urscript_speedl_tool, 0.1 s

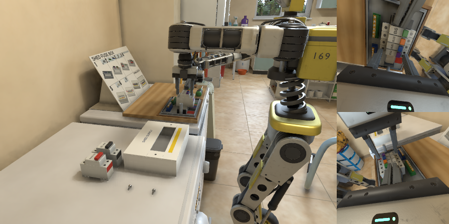R 92 326 1091, -39 36 -85, -91 -1 41, 3. L 74 330 1010, 0 100 0, 97 0 -24, 56. Base. Camera 1277, 0 39 92, 100 1 0

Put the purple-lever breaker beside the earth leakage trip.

speedl(in_tool([0.000, 0.000, 0.000, 0.00, 0.00, 0.00]), a=5) # right
rq_move(240) # right
speedl(in_tool([-0.001, -0.003, 0.027, 0.00, 0.00, 0.00]), a=5) # left
rq_move(126) # left
set_base([0.000, 0.000, 0.00])
